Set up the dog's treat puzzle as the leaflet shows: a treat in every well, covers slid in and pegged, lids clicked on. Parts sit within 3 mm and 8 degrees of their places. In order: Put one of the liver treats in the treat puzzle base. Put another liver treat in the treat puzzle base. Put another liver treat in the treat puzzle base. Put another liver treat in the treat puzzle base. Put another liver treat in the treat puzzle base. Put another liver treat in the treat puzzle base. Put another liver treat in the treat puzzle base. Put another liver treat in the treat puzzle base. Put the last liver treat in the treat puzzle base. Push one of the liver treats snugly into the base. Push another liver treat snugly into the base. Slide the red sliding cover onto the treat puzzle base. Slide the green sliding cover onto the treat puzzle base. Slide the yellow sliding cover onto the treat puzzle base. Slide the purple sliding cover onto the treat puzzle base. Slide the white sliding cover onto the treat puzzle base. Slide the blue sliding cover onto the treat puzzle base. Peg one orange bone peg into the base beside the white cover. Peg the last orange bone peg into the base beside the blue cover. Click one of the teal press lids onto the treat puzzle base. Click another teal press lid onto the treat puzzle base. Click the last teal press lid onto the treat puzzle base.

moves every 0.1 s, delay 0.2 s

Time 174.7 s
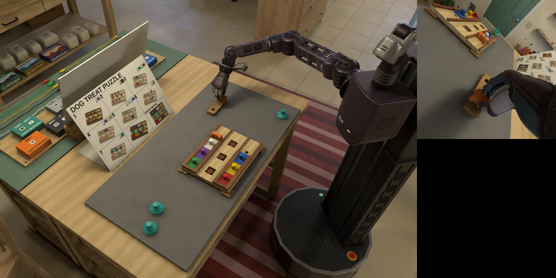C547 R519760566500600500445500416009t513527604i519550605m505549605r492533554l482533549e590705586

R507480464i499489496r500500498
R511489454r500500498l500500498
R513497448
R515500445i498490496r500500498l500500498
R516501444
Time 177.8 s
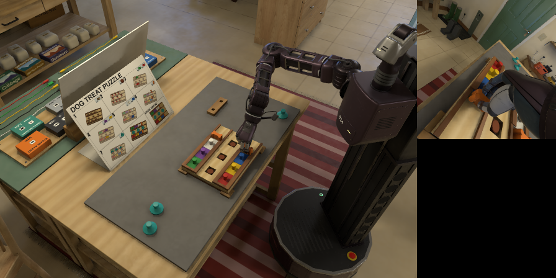C547 R542758482501600503448503415009t513528604i520549605m505549605r491536547l482535543e569709567

hold
R498499501
R498494501
R498490501
R498490501
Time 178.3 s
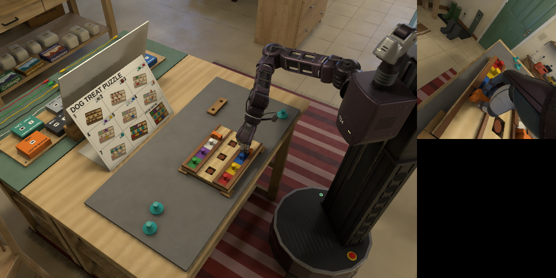C547 R542759482500600503448503415009t512528604i520549605m505549605r491536547l482535543e569709567

R498494501
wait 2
R498502501
hold
R498502501500501500500
R499502501499502500500
R499503501499503501500
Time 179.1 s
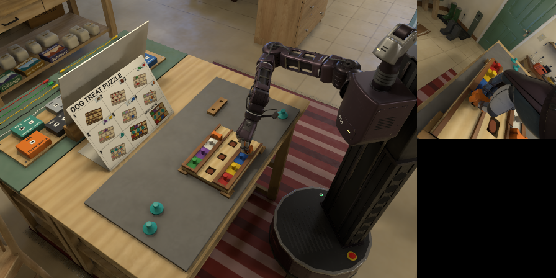C547 R542756482500600503448503415009t512528604i520549605m505549605r491536547l482535543e569707567

R499504501
R498507501
R498509500
R498510500
R499510500
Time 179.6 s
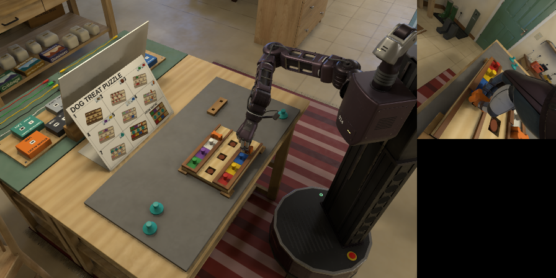C547 R542757482499600503445502416009t512528604i520549605m505549605r491536547l482535543e569709567

R499508501
R498505501
hold
hold
R498497501
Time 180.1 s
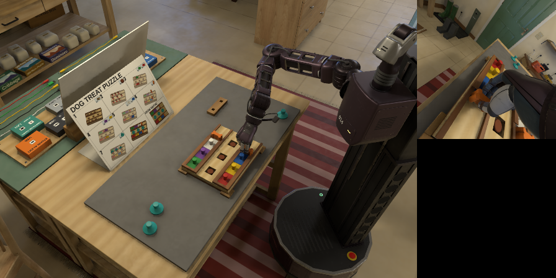C547 R542760482499600503445502416009t512528604i520549605m506549605r491536547l482535543e569710567

R498491501
R498486501
R498486501
R498492501
hold
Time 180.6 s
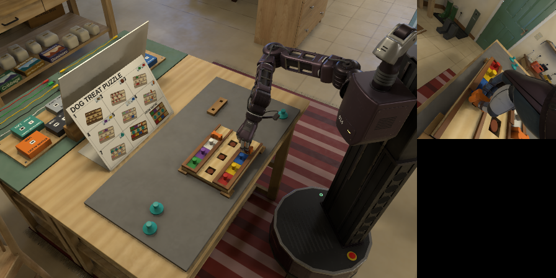C547 R542756482499600503445502416009t512528604i520549605m506549605r491536547l482535543e569709567

hold
R498501502499501500500
R498502502497502501500
R498505502
R498508501
R499511501
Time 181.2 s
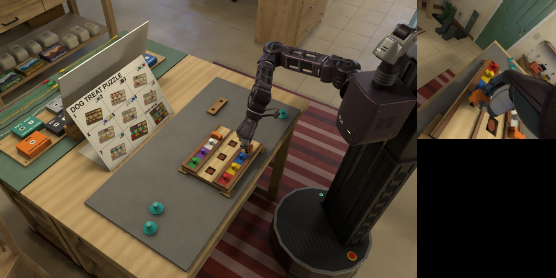C547 R542754483499600501444500417009t512528604i520549605m506549605r491536547l482535543e570708568

R499512501e498501497
R498513501e498502497
R498513501t502520492m499488494e498502497
hold
hold
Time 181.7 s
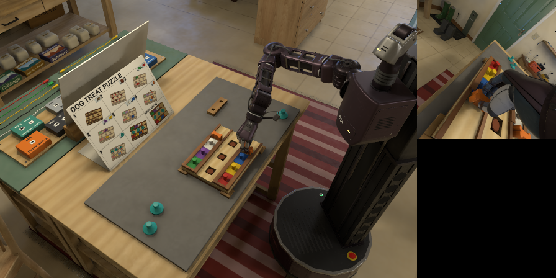C547 R542758483498600500444499417009t512528604i520549605m506549605r491536547l482535543e570709568

R499503501
hold
hold
R498502501t501511496i499495498m499494497
Rt501500500i500500501m500499500
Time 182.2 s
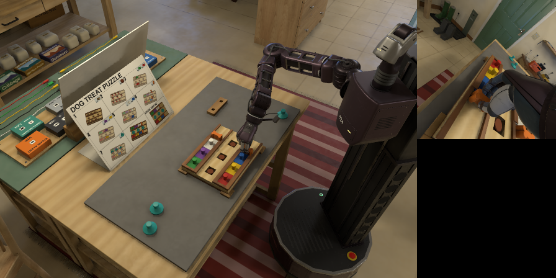C547 R542760483498600500444499417009t512528604i520549605m505549605r491536547l482535543e570710568

Rt500498500i500502500m500502500
R498500502t500496500i500504500m500504500
R499493505500498500500t500493500i500508499m500509499r500500501l500500501
R502486509500496500500m500508500r500499505l500500503
R508483522500492499500t500497501i500505500m500505500r500499504l500499503
R515485536500489499500t500495500i500506500m500506500l501498505
R522492546500487499500t501494500i500507500m500506500r501498503l501498503
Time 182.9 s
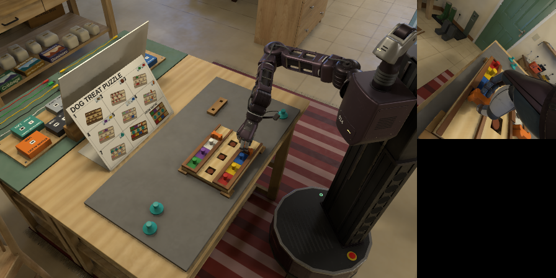C547 R543757484498600500446499416024t512521604i520557605m505558605r491535549l481535544e571708570

R526498549501487499500l501499502
R528502548501487499500r500499502l500500501
R529503547501487499500r500500501l500500502
R531504547500487498500r500500501
R532503546500487498500
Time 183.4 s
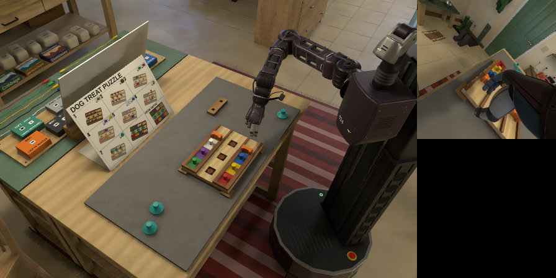C547 R554752504498600500463500407038t513514604i520565605m505565605r492533553l482533549e589702586

R534503545500487498500r500501501
R535502542501487499500
R535502542501488499500e559491512
R535502541500488499500e561492507
R535505541500489498500e560491503
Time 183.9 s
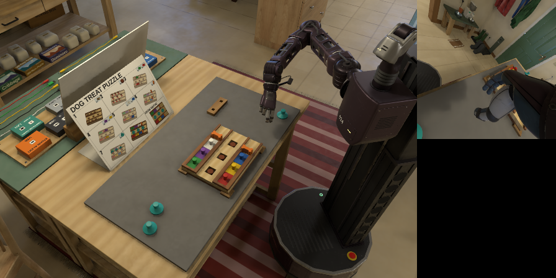C547 R570753525499600500483500401038t513514604i520565605m505565605r492534555l482533550e614698596

R534509538500490498500
R525514528501492498500
R513516516500495499500
R504513507500497499500
hold
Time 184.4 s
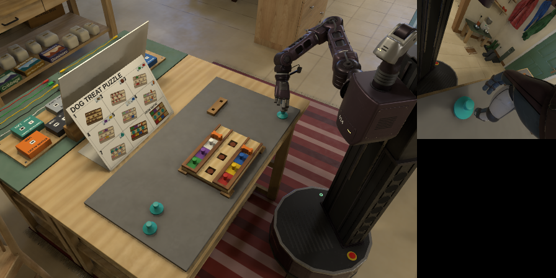C547 R587755542500600500500500400038t513514604i520565605m505565605r492534555l482533550e635694597

hold
hold
hold
R498502502
R498504502
R498507502
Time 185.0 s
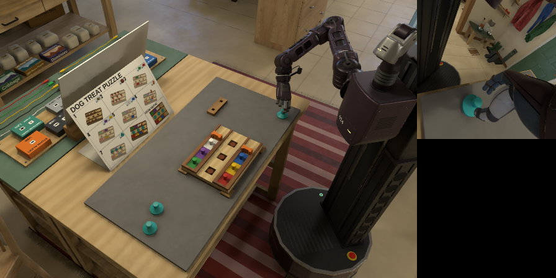C547 R588758544500600500503500400038t513514604i520565605m505565605r492534555l482533550e636694597

R498511502
R499514502
R499515502
R499514502
R498511502t500511500i500489500m500488500
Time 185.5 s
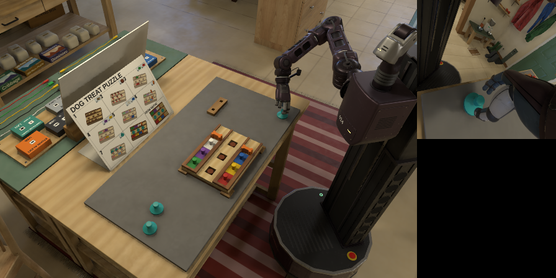C547 R588761544500600500503500400038t513514604i520565605m505565605r492534555l482533550e634695597

R498508501
Rt500511501i500489501m500488500
Rt500508500i500496500
R499502502t500502500i500495500m500496500
Rt500503498i500497499m500497498
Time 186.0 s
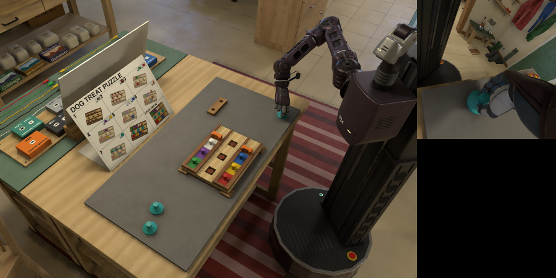C547 R588765544500600500503500400017t513524604i520554605m505553605r492534555l482533550e632695597

Rt501511496i499494498m499493497r500500498l500500498
Rt502520492i498491496m499491495l501500498
R498496501t502521492r500500497l501500498
R496486501t501517494i499492497l501500498
R490476496t501513496i499493498m500493497r500500498
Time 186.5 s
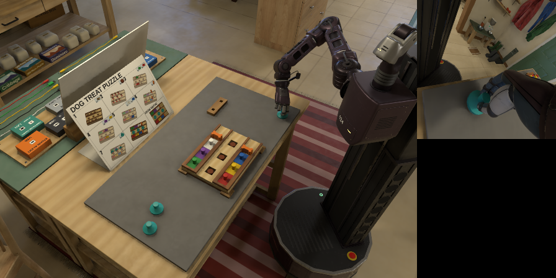C547 R588765544500600500503500400012t513526604i520551605m505550605r492534554l482533549e632695597

R480471488r500500498l500500498
R469475477500500500500r500500498l500500498
R460485468r500500498
R455495463t501514495i499492497r500500498l500500498
R453500462
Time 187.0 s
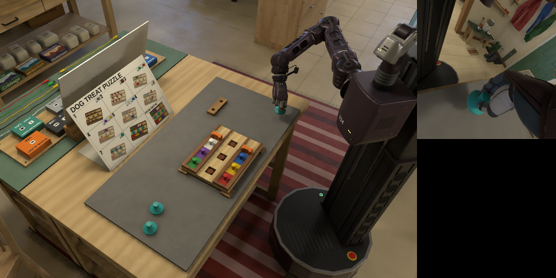C547 R582754539500600500503500400012t513527604i520552605m505550605r492534550l482533546e628695597

R453502464t501516494i498491497m500491496r499501499l500501498
R454502465t501518493i498490497m500490496
R453502464t501519493r500501499e449505478
R452502464r500501499l500501499e452502475
R451502464r500501499
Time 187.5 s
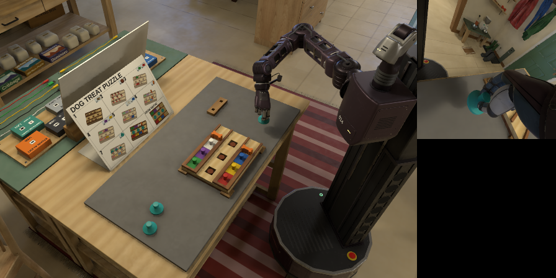C547 R560752521501600500503500400011t513527603i520552605m505550605r492534548l482534543e600701591

R452503465
R454503467
R455505468
R463508474
R474514483
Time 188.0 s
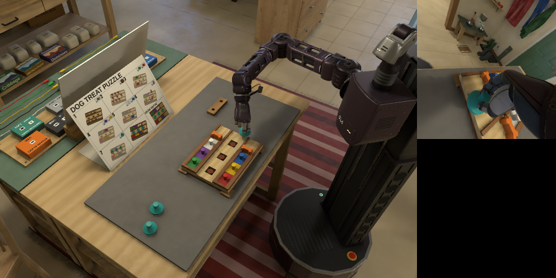C547 R539752503501600500503500400011t513527604i520551605m505550605r492535547l482535543e576704576

R486514493
R494511499
R497506501t502513496i498493498m499493497r500501500
hold
hold
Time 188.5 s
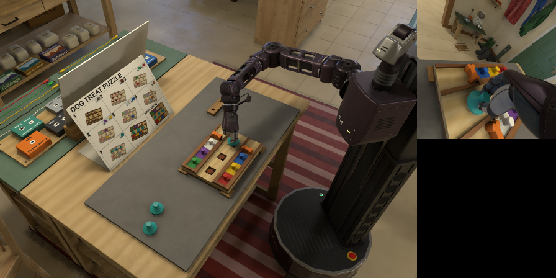C547 R528757495500600500503500400011t513527604i520551605m505550605r492535547l482535543e568707566

Rt501513496
hold
hold
R497502501496500500500
R497503501493500500500e506498508
R497504502494500500500
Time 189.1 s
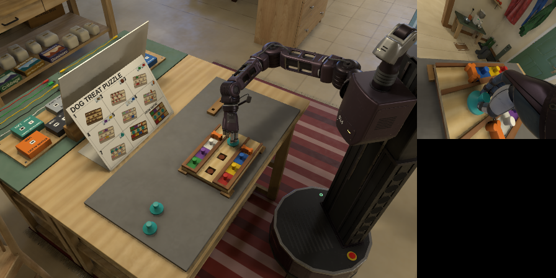C547 R528757495500600500503500400012t513526604i519551605m504550605r492536547l482535543e568707566

R497505502
R497506501
R497506501
R497507501
R497508501
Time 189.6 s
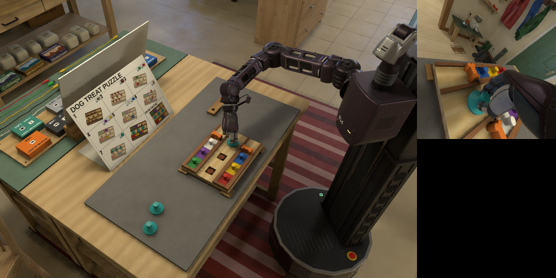C547 R528758495500600493503493400012t513526604i519551605m504550605r492536547l482535543e569708567

R497509501t500515495i499491497m500492497
R498510502t500518494i499491496m500492496
R498509502t501520493i499490496m500491496
R497508502
R497504502
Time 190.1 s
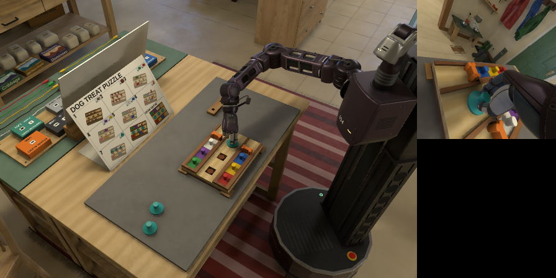C547 R528759495499600493503493400011t513526604i520551605m504550604r492536547l482535543e569709567

R497500502
hold
R497500501
hold
hold
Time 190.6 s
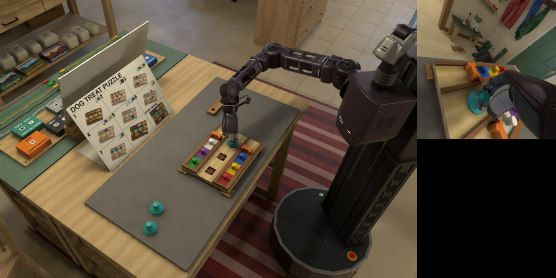C547 R528759495500600493503494400011t513527604i521551605m505550605r492536547l482535543e569709567

hold
Rt500510497i498494498m500495498
R497501501t500501500i500499500m500500501
Rt500498500i500502500m500502500
R497501501t500496500i500504500m500504500
R498494502t500490499i500510499m500512499r500500501l500500501
R498485502t500488500i500512500m500513500r500499504l500498504
R498479502t500492500i500508500r500499503l500499503
R498480502i499503500m501504500r500498505l501498503
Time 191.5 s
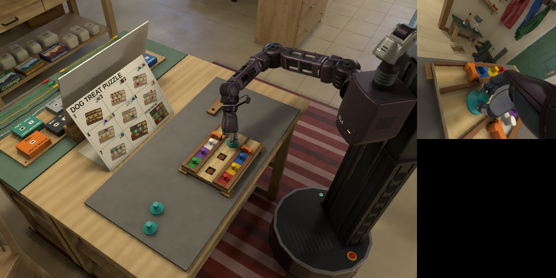C547 R528757495500600493503493400027t513519604i521559605m505558605r492536548l482535543e569707567

R498488502r500500503l501499504
Rr500500503
Rr500500502
hold
hold
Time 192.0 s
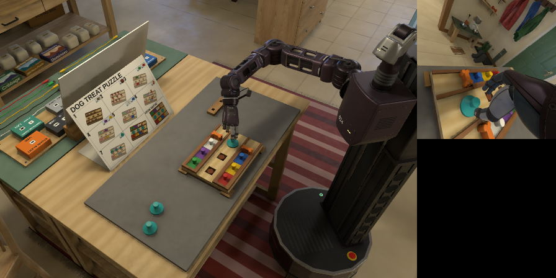C547 R528750495500600494503494400038t513514604i520564605m505565605r492535553l482532549e569705568

Rr500499501l500500501 B502502500
B507507500
R497502500 B516516500
B525525500
B532532500
B538539500
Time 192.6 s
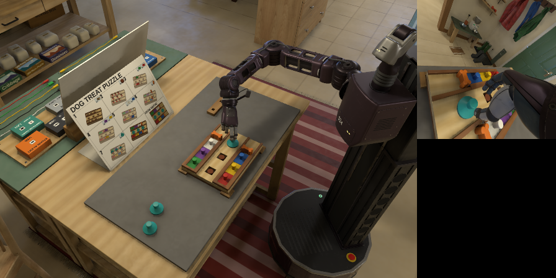C547 R526749493499600493503493400038t513513604i520564605m506565605r492533555l482532550e567705564

B543544500
B547547500
B549549500
B550549500
B549548499
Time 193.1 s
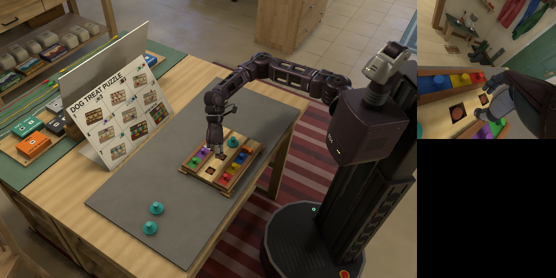C547 R511750468500600494503494400038t513513604i520564605m506565605r492533555l482532550e552705541

B546546499
B541542500
B535535500
B528528500
B520520500
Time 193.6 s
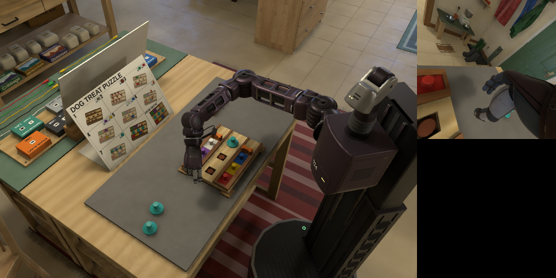C547 R492750440500600494503494400038t513513604i520564605m506565605r492533555l482532550e533705513

B511511500
hold
hold
hold
hold
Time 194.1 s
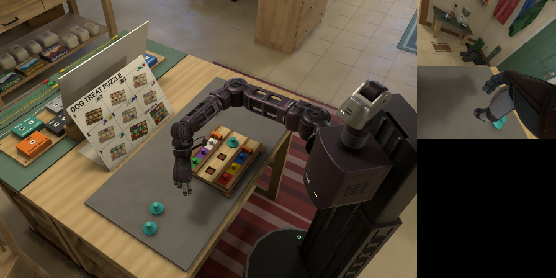C547 R485750429500600494503494400038t513513604i520564605m506565605r492533555l482532550e527705503

hold
hold
hold
R494497497500503500500
R488493492501506499500
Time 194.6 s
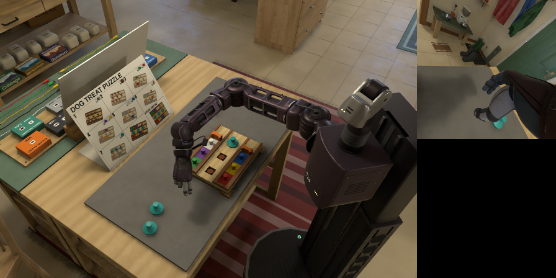C547 R485750430500600494503494400038t513513604i520564605m506565605r492533555l482532550e526705502

R478493483502511499500
R469497476502515499500
R463499471502518499500
R462500470501519500500
R463500469501519500500e483487469
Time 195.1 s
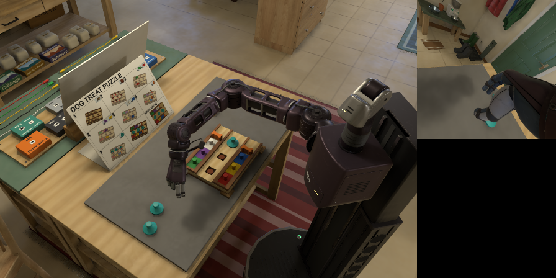C547 R479747424500600495490496401038t513513604i520564605m506565605r492533555l482532550e522704497

R462501469502519500500
R461505469502519500500
R461510470502519500500
R467518475502518501500
R474525482502517501500
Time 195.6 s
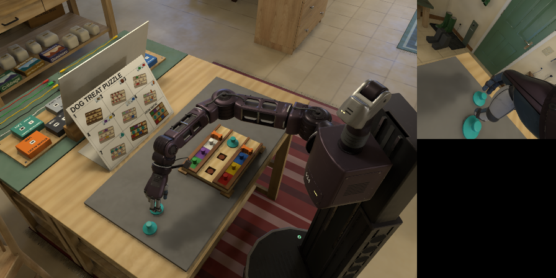C547 R462747409501600498460499408038t513513604i520564605m506565605r492533555l482532550e513701479

R482527490501513501500
R489524496500509501500
R493516500
hold
hold
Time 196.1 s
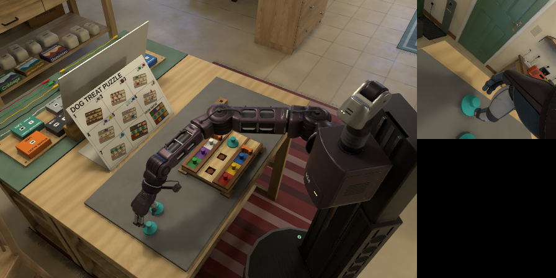C547 R452756401500600500439500421038t513513604i520564605m506565605r492533555l482532550e510705466

hold
R497506500
R498510501500501499500
R498514501
R497515501
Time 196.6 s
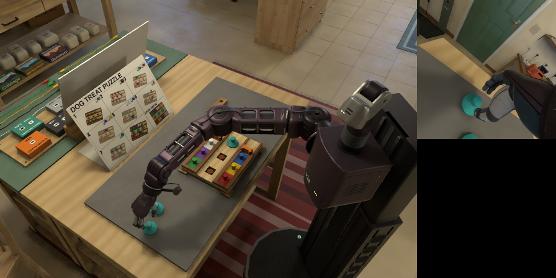C547 R452759401499600500438500422038t513513604i520564605m506565605r492533555l482532550e510706466

R496514500
R495512500t500506500i500495500m500494500e499496497
R495509500t500512500i500489500m500488500
R496506500i500489500m500488500
Rt500510500i500490500m500490500
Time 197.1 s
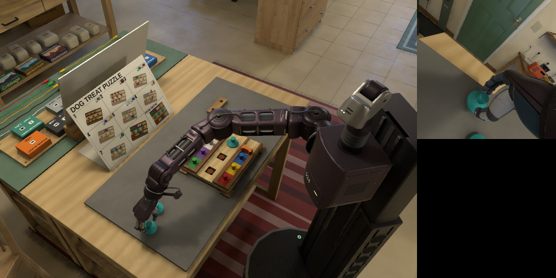C547 R452764401500600500437500422033t513516604i520562605m506562605r492533555l482532550e511709465

R496502501t500502500i500495500m500495500
Rt500498500i499500500m500499500
Rt501507498i499497499m499497498r500501499l500501499
Rt502517494i499494497m499493496r500500498l500500498
R496500501t502521492i499491496m499491495r500500497l501500498
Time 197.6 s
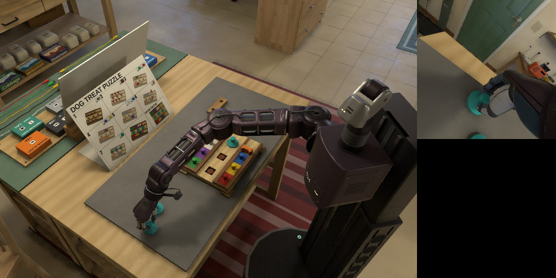C547 R452765401500600500437500422016t513523604i520552605m506552606r492533555l482532550e511709464

R497491501l501500498
R500480504i498489497m500490496r500500498l501500498
R509472513r500500498l500500498
R519472525t501518494r500500498l500500498
R528481537r500500498l500500498
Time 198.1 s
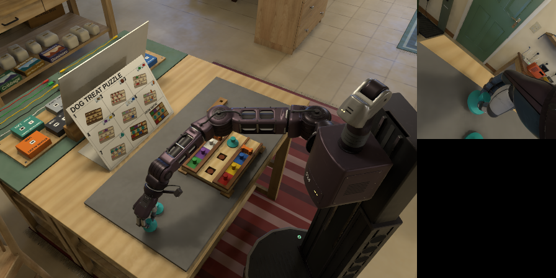C547 R453760402500600500437500422011t514527603i520552605m505551605r492534552l483533547e511707466

R534492543e519480556
R537500545t501519493r500500498l500501498e524485554
R538502545e528489552
R540502546e532493550
R541501546t500519493r499501499l500501499e537494549
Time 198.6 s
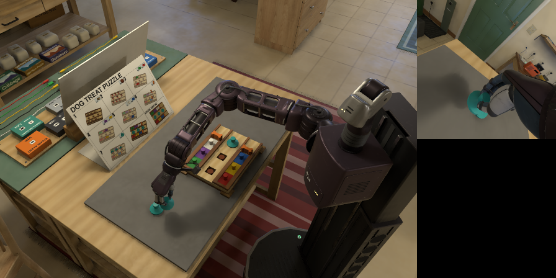C547 R469752419499600500437499422011t513527604i519551605m505550605r492533549l482533544e517698489

R540501546
R539502546
R539502546
R540502546r500501499l500501500
R538504544
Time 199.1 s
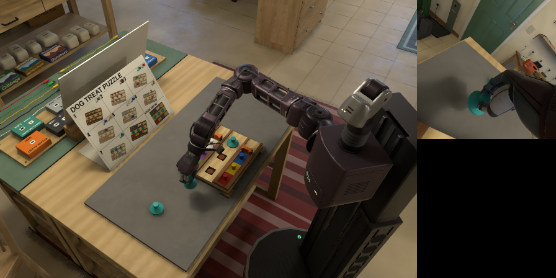C547 R489752441499600500437499422011t513527604i519551605m505551605r491534548l482534543e535697512

R534506540
R524511529
R514515517
R504514508
R499509504
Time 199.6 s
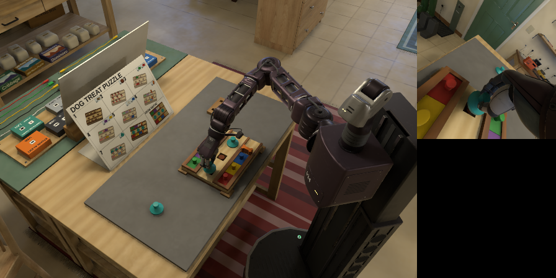C547 R505754458499600500437499422011t513527604i519551605m505551605r492535547l482535543e558699526

hold
hold
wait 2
R497503502497499501500
R497503502495499502500
R497504502496500501500
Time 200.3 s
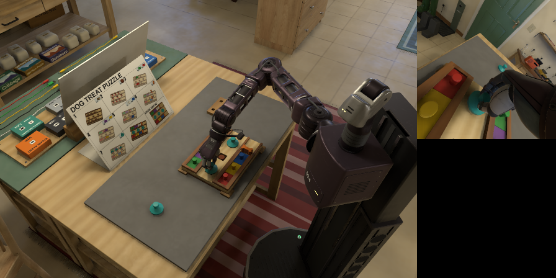C547 R506757459500600500437500422011t513527604i519551605m505551605r492535547l482535543e560700527

R498505502
R498506501
R498506502
R498506502
R498508502
